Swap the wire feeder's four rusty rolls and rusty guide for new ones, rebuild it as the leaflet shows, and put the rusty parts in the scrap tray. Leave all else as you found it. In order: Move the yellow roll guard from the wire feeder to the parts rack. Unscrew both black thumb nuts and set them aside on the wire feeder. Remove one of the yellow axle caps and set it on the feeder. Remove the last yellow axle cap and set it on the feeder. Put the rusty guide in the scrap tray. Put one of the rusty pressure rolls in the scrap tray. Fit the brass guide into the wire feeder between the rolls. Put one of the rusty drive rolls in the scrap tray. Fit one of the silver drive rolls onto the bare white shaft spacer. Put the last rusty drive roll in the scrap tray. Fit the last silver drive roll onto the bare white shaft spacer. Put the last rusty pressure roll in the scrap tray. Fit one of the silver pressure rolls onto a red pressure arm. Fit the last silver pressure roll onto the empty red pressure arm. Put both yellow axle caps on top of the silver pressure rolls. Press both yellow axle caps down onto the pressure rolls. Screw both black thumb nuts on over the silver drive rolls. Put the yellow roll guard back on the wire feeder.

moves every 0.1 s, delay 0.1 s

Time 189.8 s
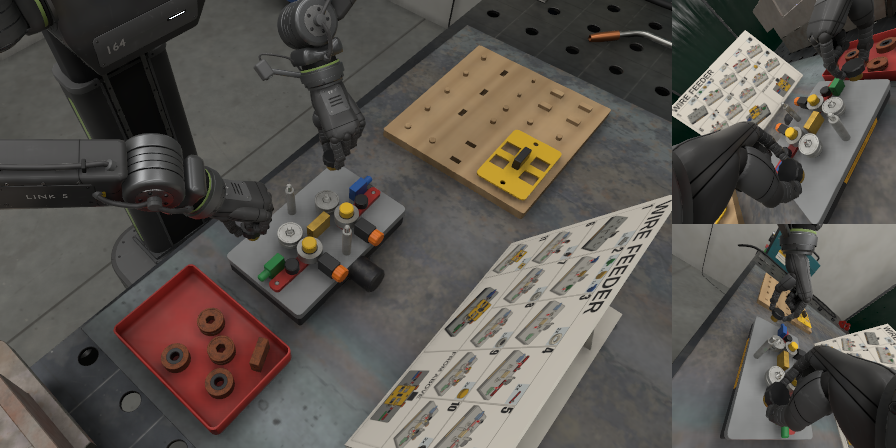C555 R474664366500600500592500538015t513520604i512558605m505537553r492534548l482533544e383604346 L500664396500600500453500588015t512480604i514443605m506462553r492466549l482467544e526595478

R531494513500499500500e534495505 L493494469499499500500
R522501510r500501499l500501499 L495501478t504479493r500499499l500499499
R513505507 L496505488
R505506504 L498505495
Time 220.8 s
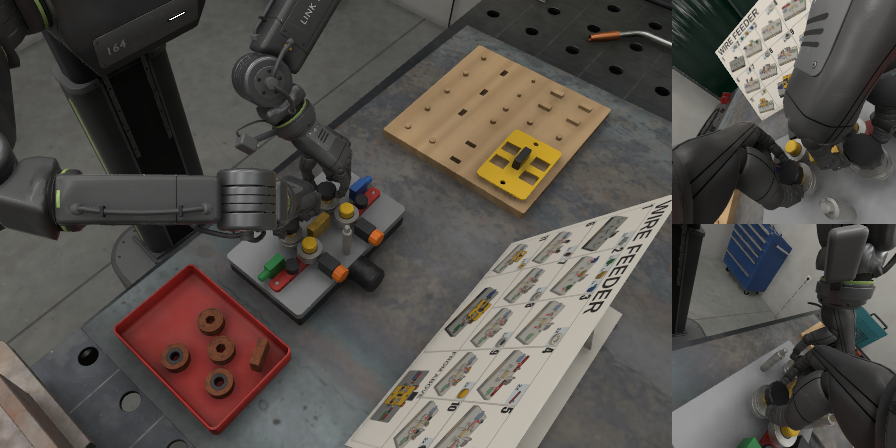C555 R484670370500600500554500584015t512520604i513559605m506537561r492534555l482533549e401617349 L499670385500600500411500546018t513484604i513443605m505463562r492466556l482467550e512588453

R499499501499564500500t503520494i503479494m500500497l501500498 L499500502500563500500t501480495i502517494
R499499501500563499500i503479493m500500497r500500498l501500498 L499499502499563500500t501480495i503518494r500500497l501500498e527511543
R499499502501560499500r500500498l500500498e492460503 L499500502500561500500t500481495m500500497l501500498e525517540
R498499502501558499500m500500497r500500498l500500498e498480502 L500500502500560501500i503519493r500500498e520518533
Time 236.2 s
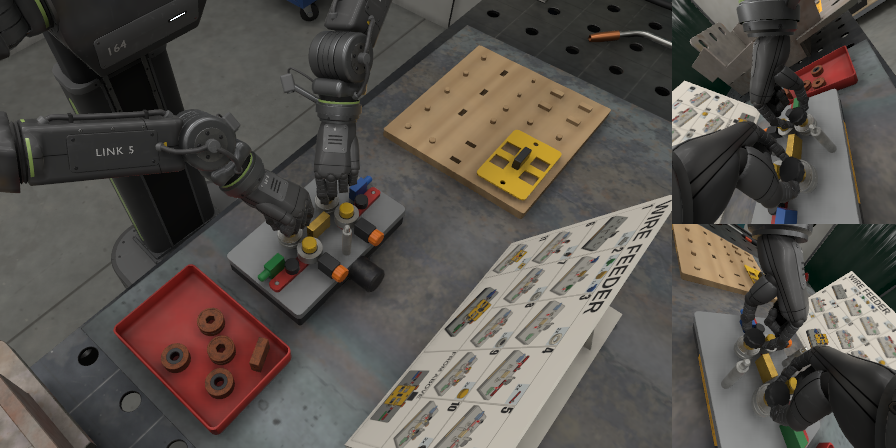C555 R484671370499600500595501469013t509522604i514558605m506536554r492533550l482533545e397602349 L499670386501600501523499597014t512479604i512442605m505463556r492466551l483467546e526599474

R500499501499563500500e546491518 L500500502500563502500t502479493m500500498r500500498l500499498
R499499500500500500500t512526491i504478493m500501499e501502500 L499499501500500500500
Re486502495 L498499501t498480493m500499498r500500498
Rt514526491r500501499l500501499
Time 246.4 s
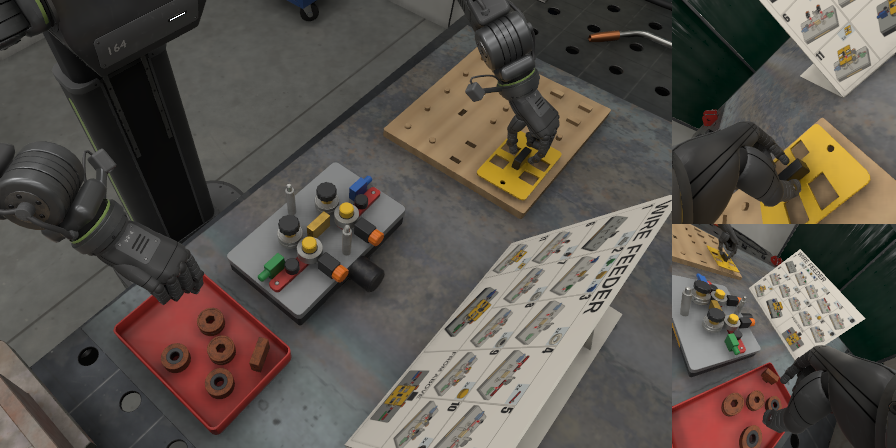C555 R451655337500600501596500470024t513514605i513564605m505537562r492534556l482533550e354602351 L583682412499600500424499566009t512477604i513446605m506464563r491466555l482467550e531613490

Lt500497500i500505500
Lt500497500i500505500
Lt500497500i500501500
Lt500499500i500503499
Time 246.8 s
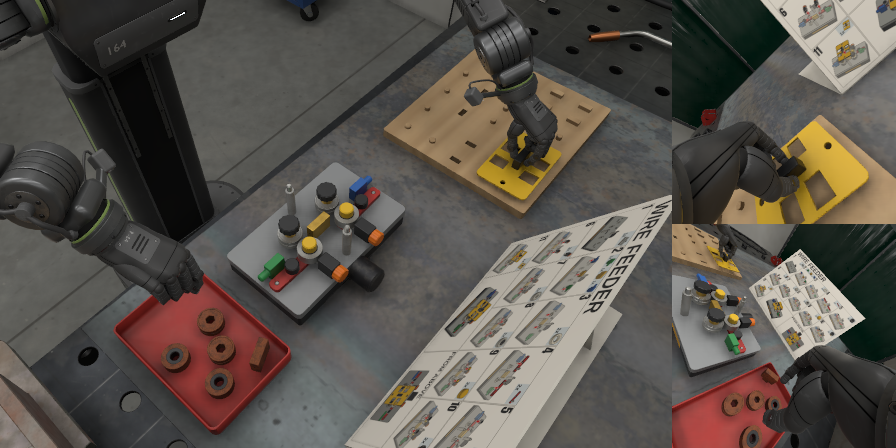C555 R451655337500600501596500470024t513514605i513564605m505537562r492534556l482533550e354602351 L583683412499600500424499566004t512473604i513449606m506464563r491466555l482467550e531613490

Lt501495498i502508497m500500498r500500499l501500499
Lt501490497i502513496m500500497r500500497l501500498
Lt501488496i502513495
L498497501500501500500m500500497l501500498
L496492500t501488496i502512496m500500497r500500498l501500498
L490486497500505500500r500500498
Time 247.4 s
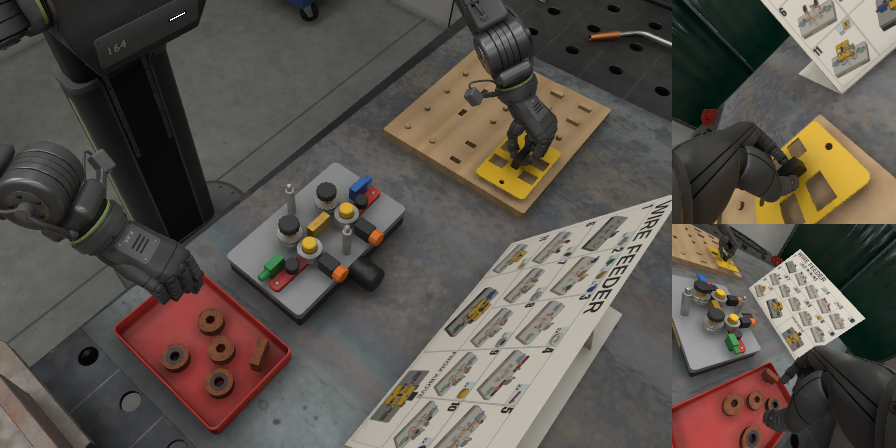C555 R451655337500600501596500470024t513514605i513564605m505537562r492534556l482533550e354602351 L583683412499600500425499566003t513473604i513452605m506463559r491466552l483467548e531613490

L481482493500509500500m500500497r500500498l500500498
L470480488500515500500
L461480484500520500500m500500497r500500498l500500498
L454482481500524500500
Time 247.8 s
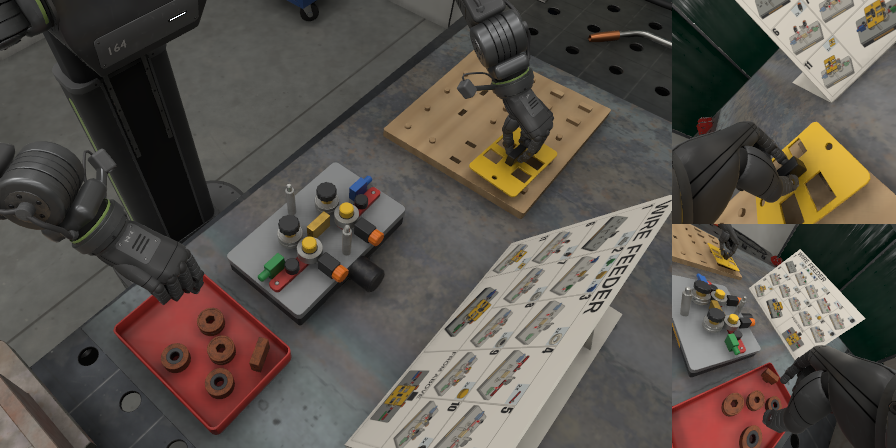C555 R451655337500600501596500470024t513514605i513564605m505537562r492534556l482533550e354602351 L577678410500600500432499574003t513473604i513451606m506463556r492466550l482467545e531610493

L451483479500525500500e499492501
L450483479500526500500m500499498r500499498l500499499e499492498
L449483479500526500500e499493496
L449483478500526500500e499495494
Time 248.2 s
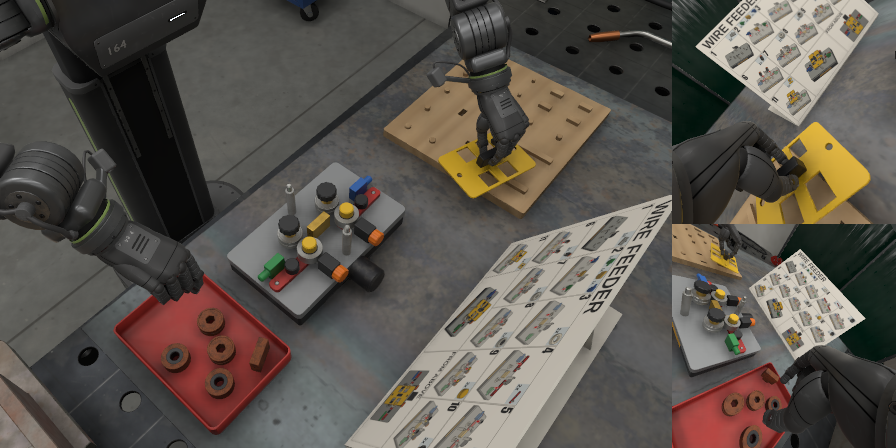C555 R451655337500600501596500470024t513514605i513564605m505537562r492534556l482533550e354602351 L561673403500600501455500589003t513473604i513451606m506463553r492466548l482466544e531608493

L448484478500526501500e499496491
L449484479500526501500e499497489
L449484479499527501500e499497487
L449484479499527501500e499499484
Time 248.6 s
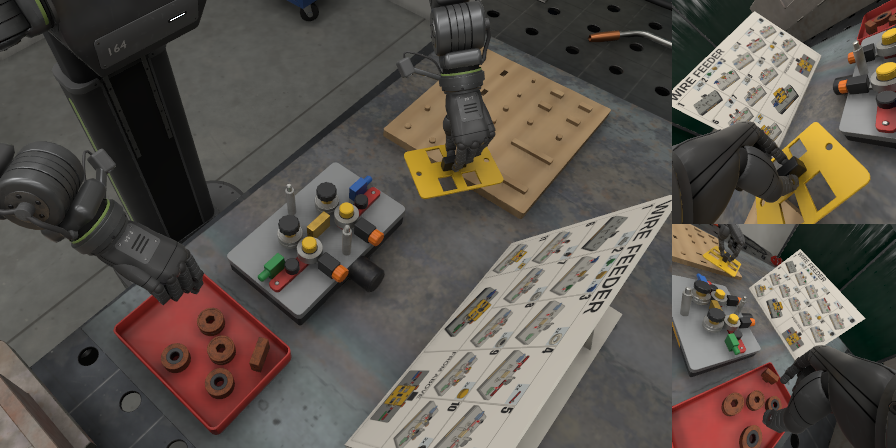C555 R451655337500600501596500470024t513514605i513564605m505537562r492534556l482533550e354602351 L545668396501600501482499598003t513473604i513451606m506462553r492465548l482466544e531606491

L449483478499527501500
L449484479500526501500
L449484479500526501500
L449484479500526500500
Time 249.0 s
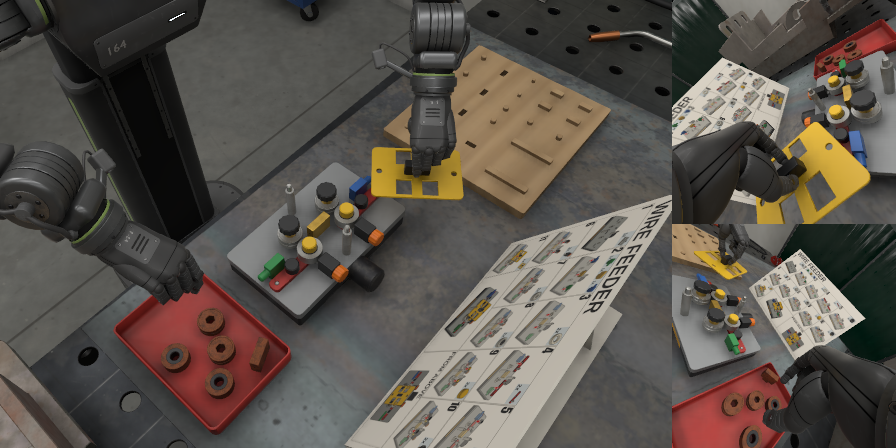C555 R451655337500600501596500470024t513514605i513564605m505537562r492534556l482533550e354602351 L529663389500600500512500599003t513473604i513451606m506462553r492465548l482466544e530606484

L449483479499526500500
L450484479500526500500e493499468
L450484480500526501500e492501467
L453485480500524501500e490499466
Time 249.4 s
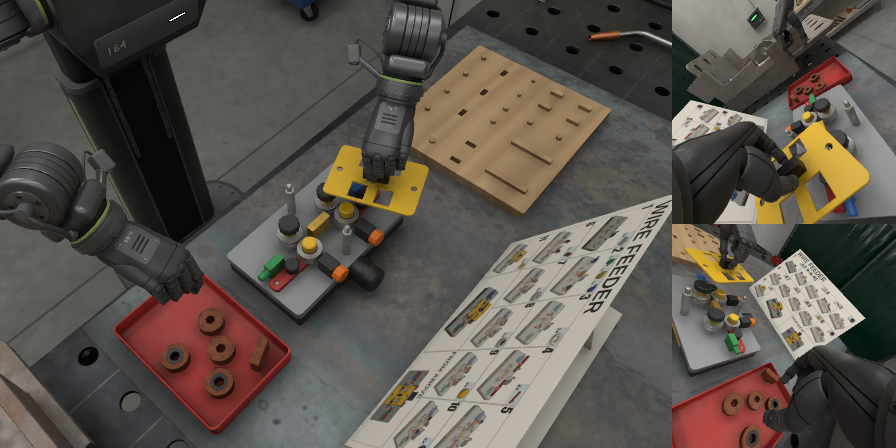C555 R451655336500600501596500470024t513514605i513564605m505537562r492534556l482533550e354602351 L513658382501600500540499592003t513473604i513451606m506462553r492465548l482466544e528606475

L457487482499522501500
L464491485499519500500
L471496489500515500500
L479501493500511500500
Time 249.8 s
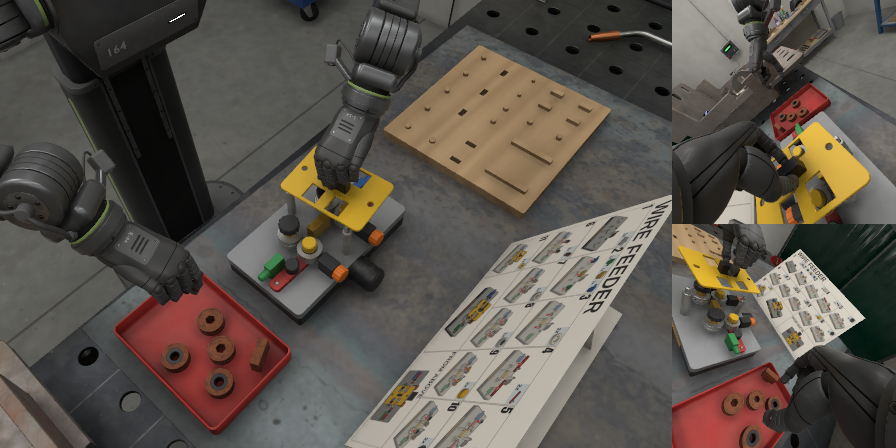C555 R451655336500600501596500470024t513514605i513564605m505537562r492534556l482533550e354602351 L499654376500600500561500579003t513473604i513451606m506462553r492465548l482466544e525606466

R500499502 L487505497
L494506499
hold
hold
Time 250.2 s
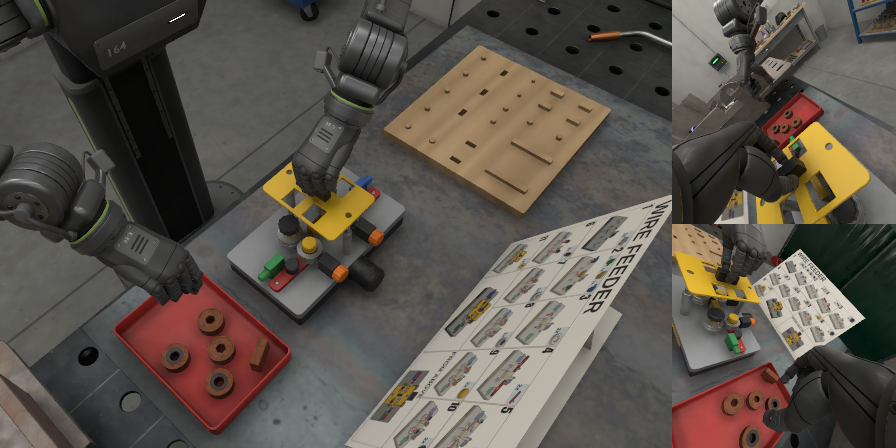C555 R451655336500600501596500470024t513514605i513564605m505537562r492534556l482533550e354602351 L495656375500600500567500574003t513473604i513451606m506462553r492465548l482466544e524608463

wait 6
L500499502
hold
hold
L500502502499500501500
L500505502497499501500
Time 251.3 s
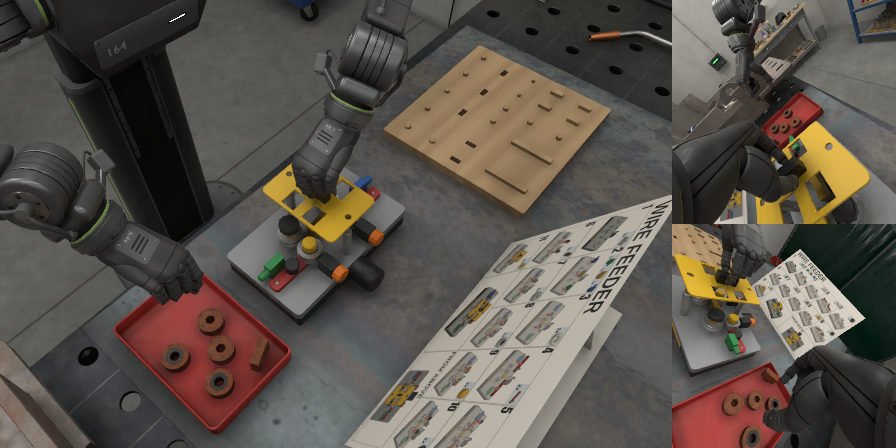C555 R451655336500600501596500470024t513514605i513564605m505537562r492534556l482533550e354602351 L495656375500600500567500574003t513473604i513451606m506462553r492465548l482466544e524608464

L500509503496499502500
L500510503496499502500
L500510503
L500509502
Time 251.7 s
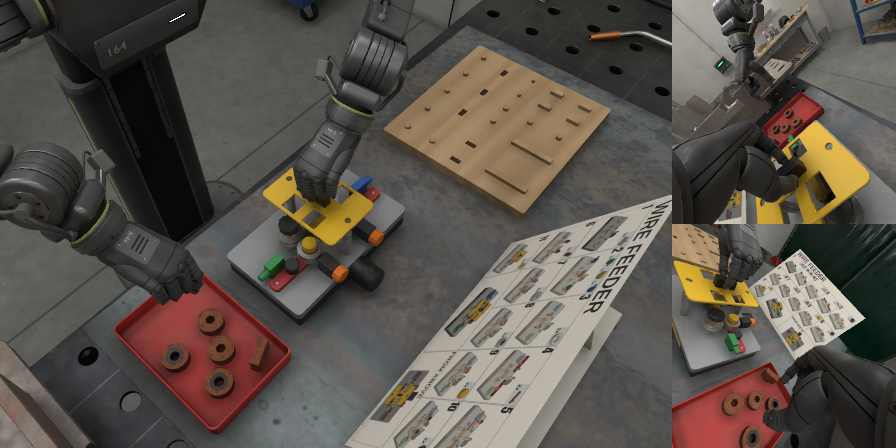C555 R451655337500600501596500470024t513514605i513564605m505537562r492534556l482533550e354602351 L495659375498600496566504575003t513473604i513451606m506462553r492465548l482466544e525611465

L500508501
L499506501
L499504501
hold
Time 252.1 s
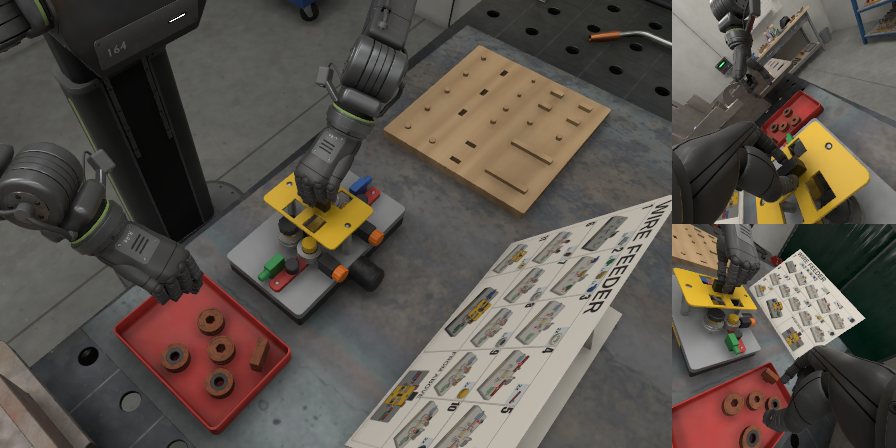C555 R451655336500600501596500470024t513514605i513564605m505537562r492534556l482533550e354602351 L495662375498600496566505575003t513473604i513451606m506462553r492465548l482466544e525612465

L500500502
hold
hold
L500501502
L500504502t502491498i502510497r500499500l500499499
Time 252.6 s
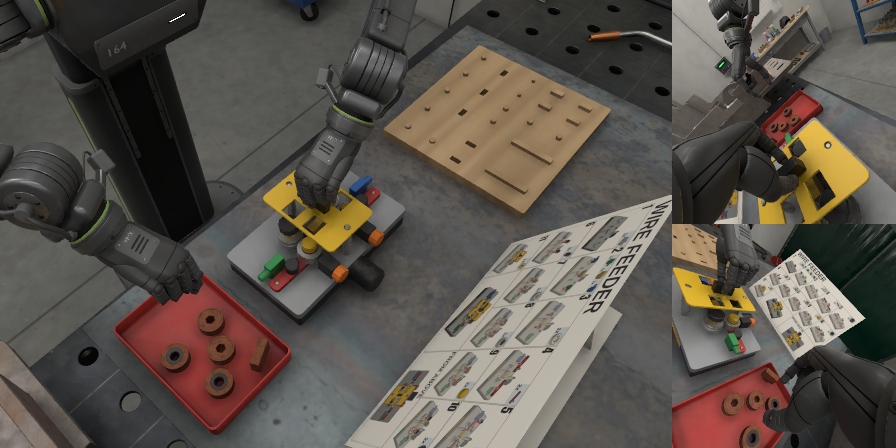C555 R451655336500600501596500470024t513514605i513564605m505537562r492534556l482533550e354602351 L495662375498600496566505575003t512473604i513451606m506462553r492465548l482466544e525613465

L500505502t501497499i501503499l500499500
L500505502t500501500i500499500r500501500l500500501
Lt499501500r500501500l500501501
Lt499502500i499499500l500501500
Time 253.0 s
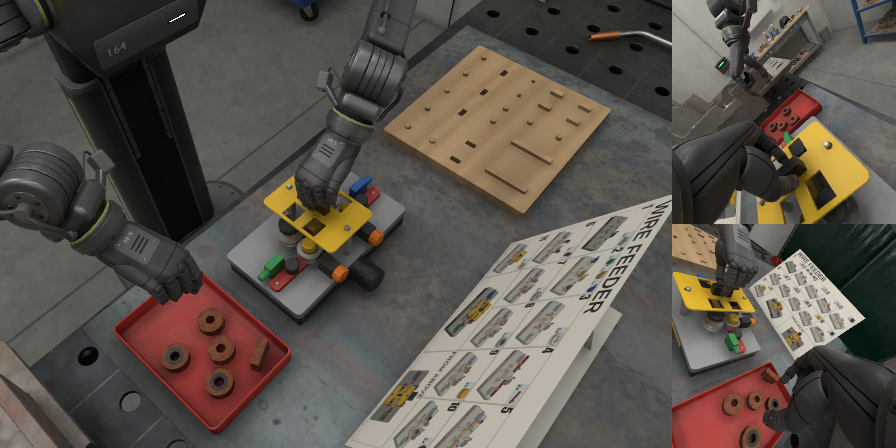C555 R451655336500600501596500470024t513514605i513564605m505537562r492534556l482533550e354602351 L495664375498600496566505575005t513474604i513449606m506462553r492465548l482466544e526614465

Lt500503500i500498500
hold
Lt501500500
Lt500499500i499497499m500501502r500500502l501500501
